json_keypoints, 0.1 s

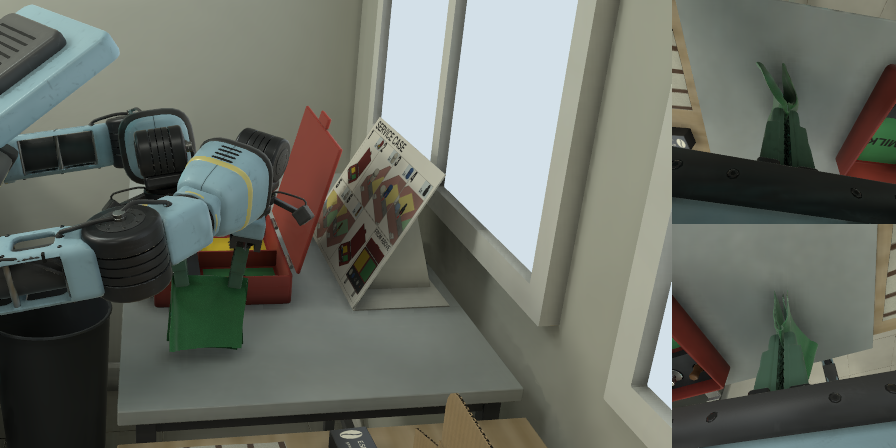R 563 -20 973, -16 1 -99, -8 -100 0, 3. L 479 -12 974, 15 -1 -99, 8 100 0, 3. Base. Camera 438 -1217 1533, 21 91 -36, 98 -20 7
{"right": {"points": [581.4, -20.9, 1091.4, 563.6, -8.0, 972.8, 561.6, -31.2, 972.9]}, "left": {"points": [460.7, -10.5, 1092.5, 479.6, -0.1, 973.9, 477.8, -23.3, 973.8]}, "base": [0.0, 0.0, 0.000]}

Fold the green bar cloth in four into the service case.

{"right": {"points": [584.2, -29.1, 1100.4, 567.9, -14.6, 982.0, 564.4, -35.0, 981.8]}, "left": {"points": [464.3, -7.0, 1101.4, 484.5, 1.7, 983.0, 480.9, -18.7, 982.7]}, "base": [0.1, 0.1, 0.000]}
